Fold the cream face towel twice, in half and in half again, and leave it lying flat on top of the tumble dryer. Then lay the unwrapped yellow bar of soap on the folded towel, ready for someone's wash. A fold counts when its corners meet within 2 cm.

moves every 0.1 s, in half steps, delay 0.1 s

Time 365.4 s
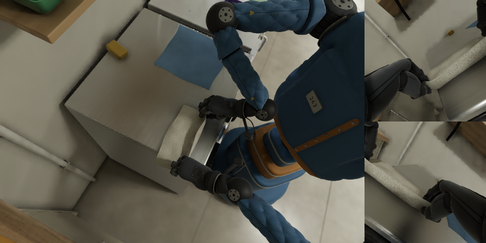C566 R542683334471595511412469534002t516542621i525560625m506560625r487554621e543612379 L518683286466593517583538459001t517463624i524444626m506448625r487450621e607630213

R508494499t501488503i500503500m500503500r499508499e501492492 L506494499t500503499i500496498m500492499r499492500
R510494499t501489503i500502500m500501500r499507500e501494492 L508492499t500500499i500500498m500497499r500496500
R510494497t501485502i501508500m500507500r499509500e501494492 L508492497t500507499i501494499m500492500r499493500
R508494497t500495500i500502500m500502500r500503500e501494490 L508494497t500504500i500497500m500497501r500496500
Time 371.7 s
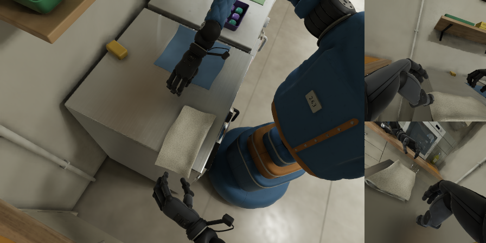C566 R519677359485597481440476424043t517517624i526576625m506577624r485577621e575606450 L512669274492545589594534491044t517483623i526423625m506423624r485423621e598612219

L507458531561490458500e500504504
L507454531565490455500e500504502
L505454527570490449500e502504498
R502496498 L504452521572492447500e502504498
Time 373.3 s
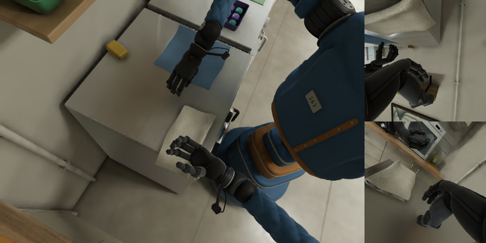C566 R519677359485597481440476424043t517517624i526576625m506577624r485577621e575606449 L512644285417445498531457415044t517483623i526423625m506423624r485423621e601615216

L533514526587506443500e504504496
L537514530584506445500e504504496
L541512534580506446500e505502494
L544510537576504448500e502504496
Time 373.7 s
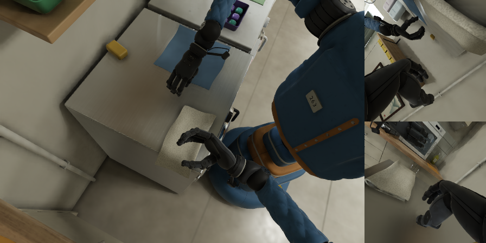C566 R519677359485597481440475424043t517517624i526576625m506577624r485577621e575606449 L520650291402500482518514403044t517483623i526423625m506423624r485423621e602615214

L548506537574504449500e505502494
L548504537569504453500e505502494
L549502535563502454500e504502496
L549500533559500456500e504504496
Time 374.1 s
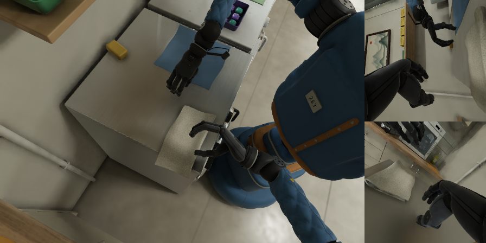C566 R519677359485597481440476424043t517517624i526576625m506577624r485577621e575606449 L530653300410542496529553421044t517483623i526423625m506423624r485423621e603615213

L549496531555500460500e504502496
L547496529548500463500e502502496
L543494527544500466500e502502496
L538494522537500470500e502500498
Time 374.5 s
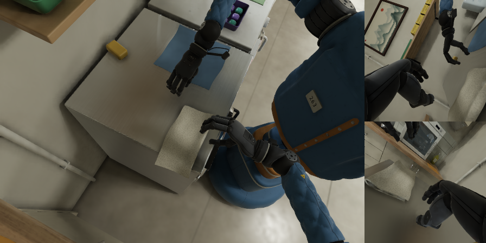C566 R519677359485597481440476424043t517517624i526576625m506577624r485577621e575606449 L540653307425565516547568444044t517483623i526423625m506423624r485423621e604616212

L534492520533500473500e502500498
L531492515527500477500e505502494
L527494513522500482500e502502498
L521494510517500488500
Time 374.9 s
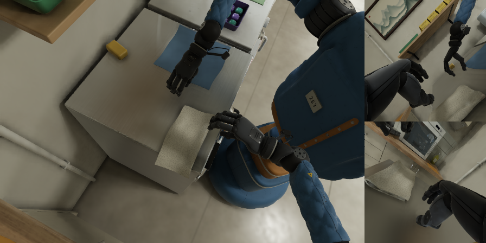C566 R519677359485597481440475424043t517517624i526576625m506577624r485577621e575606449 L547653312438572531560569459044t517483623i526423625m506423624r485423621e604616212

L515496506511500491500
L510496501505500494500
L506496501502500498500
L502496500
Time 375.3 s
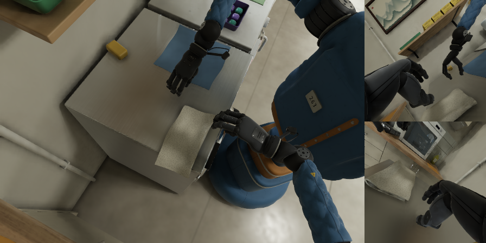C566 R519677359485597481440476424043t517517624i526576625m506577624r485577621e575606449 L549652313441573534563568463044t517483623i526423625m506423624r485423621e605616211

L502498498500500500500
L502498498
L502502502t500497500i500503500m500503500r500503500
L502518516t500496500i500502500m500501500
L503538530498498498500t501485498i499508499m500504499r500503500e477526532
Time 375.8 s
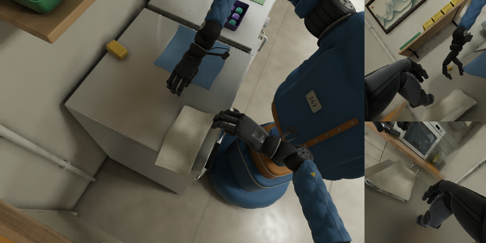C566 R519677359485597481440475424043t517517624i526576625m506577624r485577621e575606449 L549653314441573535563568463041t517482623i526425625m506424624r485424621e604618213

L504552541498498496500t500499500i500501500m500501500e471534545
L503558547498498498500t501490498i499506499m500504499e473546549
L503562549498500498500t500506501i500498501m500501501e479552550
L503564545498500498500e483550550
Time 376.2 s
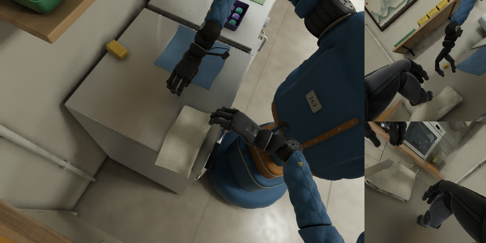C566 R519677359485597481440475424043t517517624i526576625m506577624r485577621e575606449 L549665323442575533565566463028t517473622i526430624m506427624r485426621e598628223

L500562538498498498500e489546545
L497562530498498498500i500499500e494544540
L496550520e499534526
L495536510
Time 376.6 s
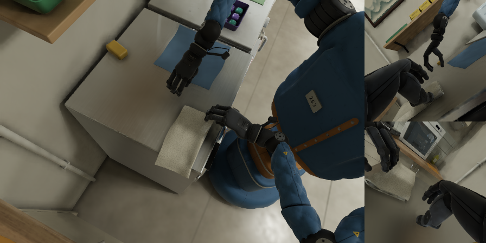C566 R519677359485597481440475424043t517517624i526576625m506577624r485577621e575606449 L548678330444576531567565463036t517479623i526427625m506427625r485426621e596635230

L491516505
L492506503t500497500i500502500m500502500r500503500
L494504501t500497500i500503500r501507500
L498504500t500491499i499507499m500504499r501507500
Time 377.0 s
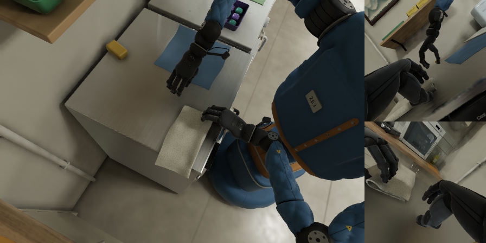C566 R519677359485597481440475424043t517517624i526576625m506577624r485577621e575606449 L546683332444576531567564462031t518476623i526428625m506428625r485428621e597639233

L502504498t501482496i499512497m500507498r501506500
L504502496500500500500t502473491i499517495m500510497r500504500
L506500497t503474490i499516495m500510497r500504500
L506500497i499512496m500508498r500505500
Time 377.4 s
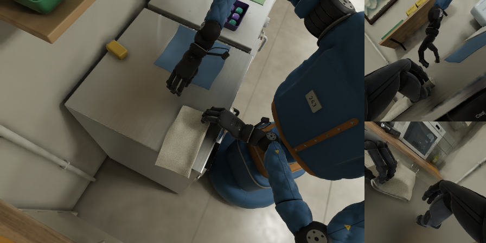C566 R519677359485597481440476424043t517517624i526576625m506577624r485577621e575606449 L546684332444577531567564462005t518459620i525440622m506435623r486435621e597639233

L506500497t502484493i499513496m500506499
L506502497t502483492i499514496m500506499r500504500
Lt502482491i499515495m500506498r500504500
L504502496t503481491i499516494m500507498r500504500
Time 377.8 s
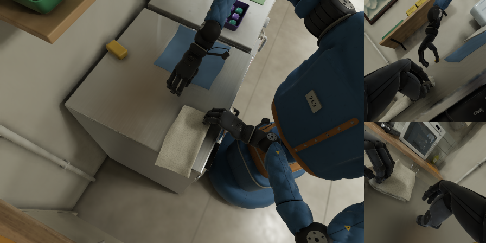C566 R519677359485597481440475424043t517517624i526576625m506577624r485577621e575606449 L547685332444577531567564462000t518457620i525440623m506441623r486440621e597640233

Li499516494m500507498
L504502498t503480490i499517494r500502500
L504500498t503479490m500508497r500502500
L504500498i499518493
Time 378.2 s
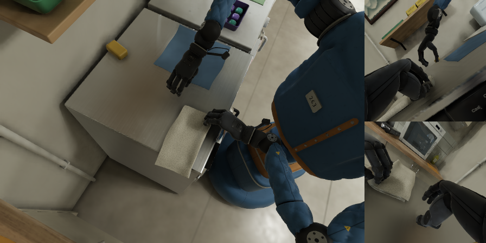C566 R519677359485597481440475424043t517517624i526576625m506577624r485577621e575606449 L547686332444577531567564463000t518457620i525441624m506442623r487444621e598641233

Lt503478489m500508497r500502500
hold
hold
R500486502491508493500t500496500i500504500m500504500r500504500 L496478500503498490500e490478499
R497474508480518484500e517508512 L490454501506494483500m500508497e482458498
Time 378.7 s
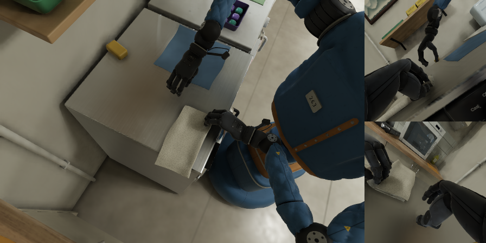C566 R518676359486597479438475426045t517516624i526577625m506578625r485578621e576606450 L547685331446578532569563464000t518457620i525441624m506442623r487446621e597639232

R497466512476522481500e524512517 L486438503508494481500t503477489e480448498
R497462514478522482500e524510517 L482436500508494481500i498518493r500501500e482446496
R497460512478522482500i500501500 L474438495508492479500e485444494
R497460512478520482500 L471440491508492479500i498519492m500509496e486444495
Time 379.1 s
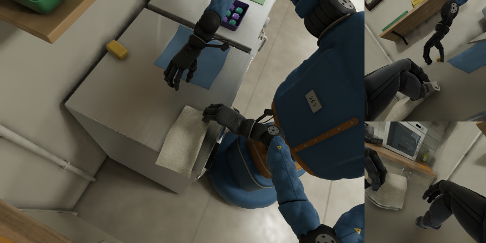C566 R517668362495593464423473442051t517513624i527580625m506581625r484581621e582608454 L543672332457584534580553471000t517458621i525442624m506443624r487447621e593628232

R495460510478520484500 L467442490508494481500t503476488r500501500e488442495
R495460510478522484500 L463444488508494481500
R497460508476522481500 L461448488508494479500
R497460506476522481500 L461448486506494479500
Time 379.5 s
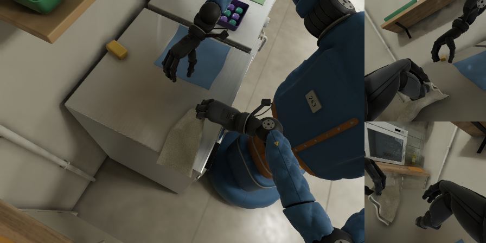C566 R516660364500585448411476460051t517513624i527581625m506581625r484581621e587609457 L535661330469587537588541478000t517458621i525442624m506443624r487447621e591616231

R498460504478520482500 L459448486506492481500
R498460504478520482500 L459450488508492481500e495444510
R498460502478522482500 L459452488508494481500
R496460502478522484500 L457452487508494481500
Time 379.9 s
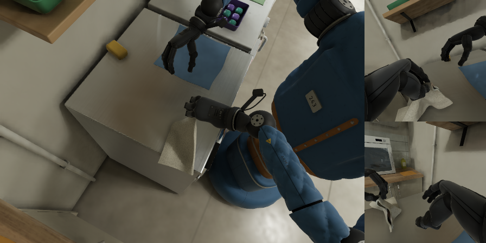C566 R515651364502575434404484479051t517513624i527581625m506581625r484581621e590609458 L526651327480589541595528484000t517458621i525442624m506443624r487447621e590603232

R498462500478520484500 L455454487508494479500
R498464498476520481500 L455454487508492479500
R498468498476522481500 L461458490508492481500
R500474498480520484500 L469466493508494483500
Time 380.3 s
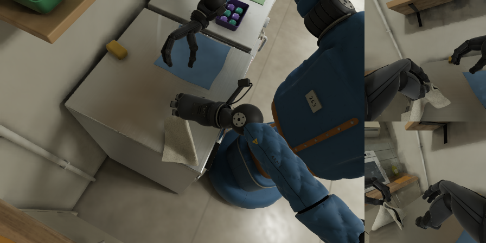C566 R514644364500562421400495496051t517513624i527581625m506581625r484581621e592609459 L516642325492589545599514491000t517458621i524442624m506443624r487447621e590595236

R502484498487512491500 L483480494505496488500e496488516
Le497494510
hold
hold
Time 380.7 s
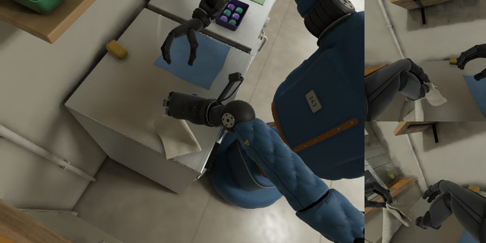C566 R514642364498557418400500502051t517513624i527581625m506581625r484581621e593609459 L514640325496588547599509493000t517458621i524442624m506443624r487447621e589594238

hold
hold
hold
L504498496
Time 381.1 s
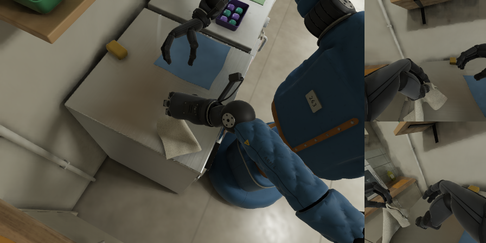C566 R514642364498557418400500502051t517513624i527581625m506581625r484581621e593609459 L514640325496588547599509493000t517458621i524442624m506443624r487447621e589594238

hold
L504498498
hold
hold
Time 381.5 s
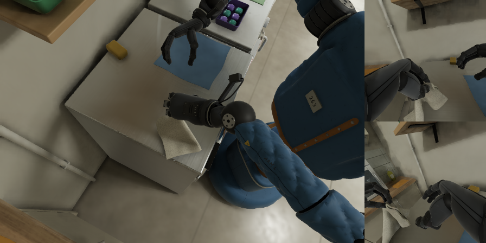C566 R514642364498557418400500502051t517513624i527581625m506581625r484581621e593609459 L514640324496588547599509493000t517458621i524442624m506443624r487447621e589594238

hold
hold
hold
hold
hold
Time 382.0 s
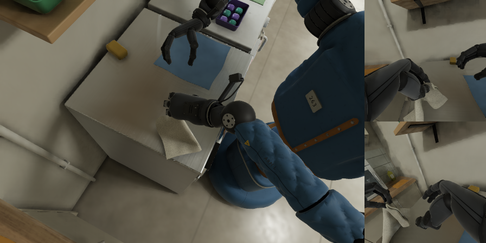C566 R514642364498557418400500502051t517513624i527581625m506581625r484581621e593609459 L514640324496588547599509493000t517458621i524442624m506443624r487447621e589594238

hold
hold
hold
hold
R502506478495500493500t500504500i500496500m500496500r500496500
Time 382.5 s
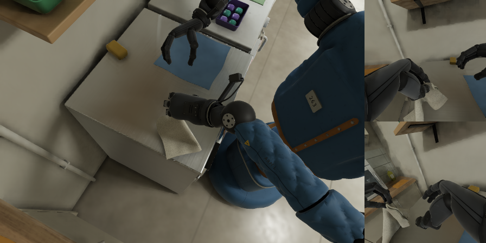C566 R514642364498557418400500502051t517513624i527581625m506581625r484581621e593609459 L514640324496588547599509493000t517458621i524442624m506443624r487447621e589594238

R502514460487498489500t500505500i500495500m500495500r500495500
R501518450485498486500t500505500i500495500m500495500
R499518450485498486500t500501500i500499500m500499500r500496500
R501516448483498486500t501508499i500495500m500498500
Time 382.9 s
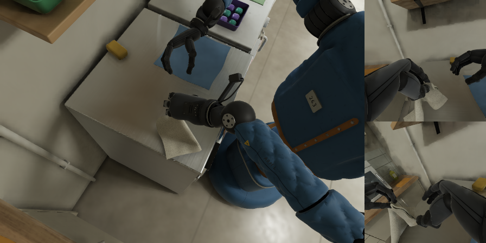C566 R513646354505548413400509500042t517517624i526576625m506576624r485576621e584608455 L514640324496588547599509493000t517458621i524442624m506443624r487447621e589594238

R501518448483498486500t500501500i500498500m500498500
R503518448485496488500t500506499i500496499
R503518448487496489500t499499500i500501500
R506518446491498493500t500499500i500501500
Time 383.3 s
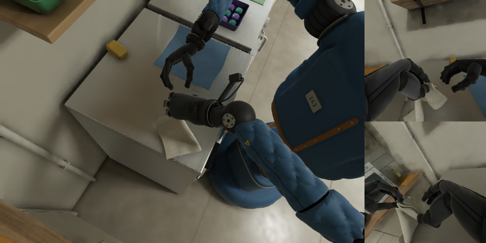C566 R513650343512537408402519495035t517522623i526572624m506574624r485574621e575609449 L514640324496588547599509493000t517458621i524442624m506443624r487447621e589594238

R507518448
R509514457500502500500
R508508467
R506502481
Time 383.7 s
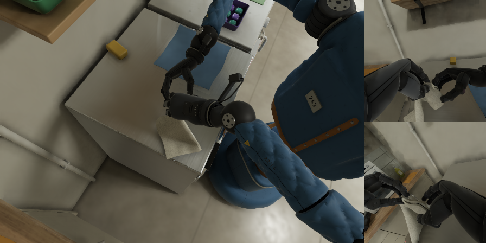C566 R514654333512536407402520495037t517520623i526574625m506574624r485574621e570616445 L514640324496588547599509493000t517458621i524442624m506443624r487447621e589594238

hold
hold
Rt500502500i500497500m500497500r500497500
Rt500504500i500495500m500495500r500495500
Rt500504500
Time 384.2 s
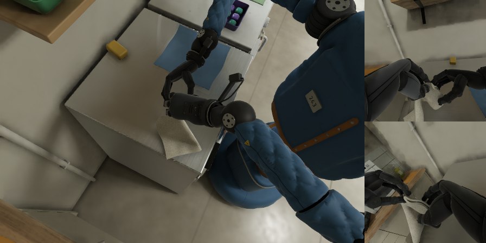C566 R515654332512536407402520496033t517522623i526571625m506572624r485572621e570616444 L514640324496588547599509493000t517458621i524442624m506443624r487447621e589594238

R502498498t500504500i500495500m500495500r500495500
Rt500504500i500495500m500495500r500495500
Ri500495500m500495500r500495500
Rt500504500i500495500m500495500r500495500
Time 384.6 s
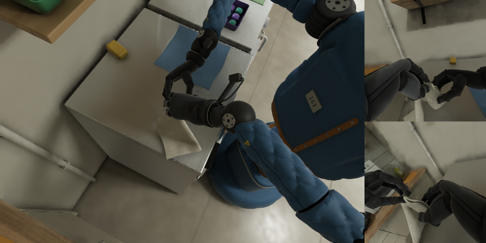C566 R514654332511536407402520496022t517526623i525565625m506565624r486566621e570617444 L514640324496588547599509493000t517458621i524442624m506443624r487447621e589594238

Rt500504500i500495500m500495500r500495500
Rt500504500i500495500m500495500r500495500
Rt500504500i500495500m500495500r500495500
Rt500504500i500495500m500495500r500495500
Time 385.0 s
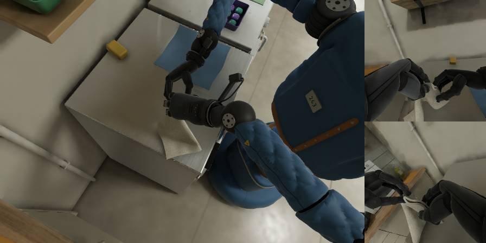C566 R514654332511536407402520496013t517530623i525560625m506560625r486560621e569617444 L514640324496588547599509493000t517458621i524442624m506443624r487447621e589594238

Rt500504500i499495500m500495500r500495500
Rt500504500i499494500m500495500r500495500
Rt500505500i499494500m500495500r500495500
Rt500506500i499493499m500494500r500495500
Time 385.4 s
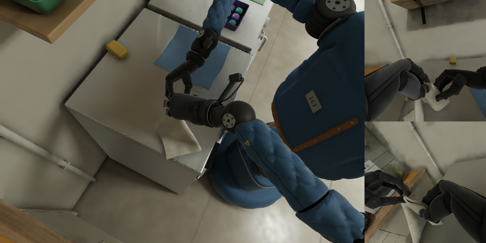C566 R514654332512536407402520496005t517533624i524555626m506554625r487554621e569617444 L514640324496588547599509493000t517458621i524442624m506443624r487447621e589594238

Rt500508499i499492498m500494499r500495500
Rt500510497m500497498r500495500
Rt502524492i499484494m500493496
R504498498t504535485i498478491m500490495
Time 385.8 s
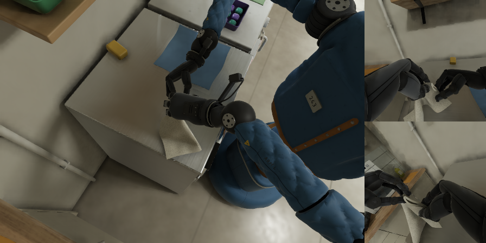C566 R514654332511536407402520496003t517533625i524553626m506552625r487548621e569617444 L514640324496588547599509493000t517458621i524442624m506443624r487447621e589594238

Rt505538482i498476489m500488494
Rt505538482m500489494
Rm500489494
hold
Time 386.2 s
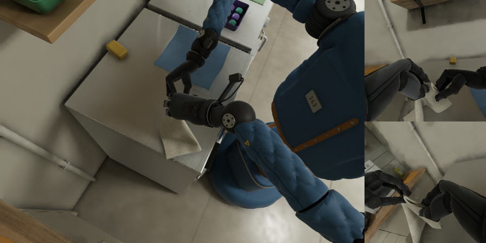C566 R515654332511536407402520496001t517534625i524552625m506551625r487548621e570617444 L514640324496588547599509493000t517458621i524442624m506443624r487447621e589594238

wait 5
Lt503482493i499514495m500506498r500499500
Lt501497499i500504498m500500499r499494500
Lt500509502i500496500m500495501r499493499
Lt500511502i500496500m500495500r499492500
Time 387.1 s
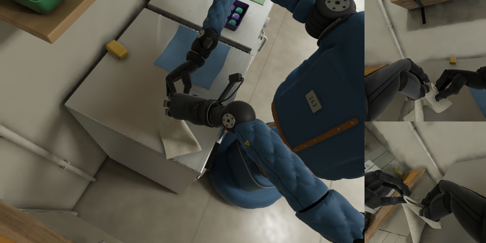C566 R515654332512536407402520496001t517534625i524552625m506551625r487548621e570617444 L514640324496588547599509493002t517460622i525441624m506441624r487443621e589594238

Lt500512502i500496500m500495500
Lt500506501m500498500r500497500
Lt500501500i500499500
Lt500502500i500497500m500497500r500496500
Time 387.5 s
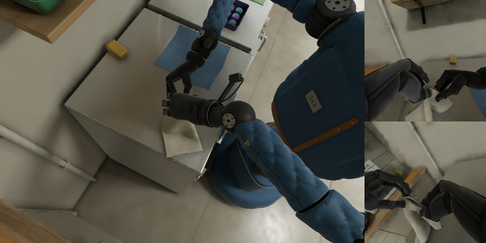C566 R515654332512536407402520496001t517534625i524552625m506551625r487548621e570617444 L514640324496588547599509493017t517470624i525437624m506437624r486438621e589594238

Lm500497500
hold
hold
L504494496t500503500i500497500m500497500r500497500
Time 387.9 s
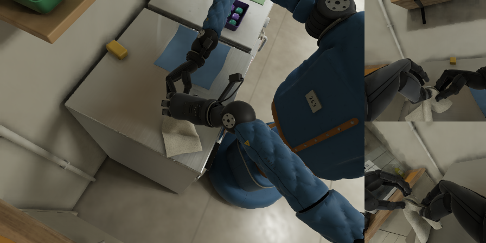C566 R515654332512536407402520496001t517534625i524552625m506551625r487548621e570617444 L514640324496588547599509493021t517472624i525435624m506434624r486434621e589594238

L504478480504506502500t500508500i501492500m500492500r499491500
R504496498 L506462458507512507500t500510500i501490500m500490500r499490500
R506488501505492507500e492474495 L509466431507514507500
R508480505513486513500 L513484411507514507500
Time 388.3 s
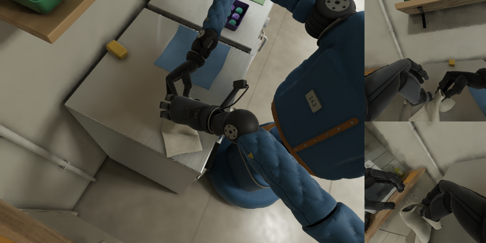C566 R515654333513537408402519494001t517534625i524552625m506551625r487548621e569615444 L514634316496586551598512486039t517481624i526425624m506425624r485425621e593594229

R507474509516484516500 L512502403509514507500
R511476507516482516500 L514516403509514507500e542548430
R511474507516480518500 L514526403507514507500e543554438
R511474509518480518500e497442492 L514532405507514507500e542566448
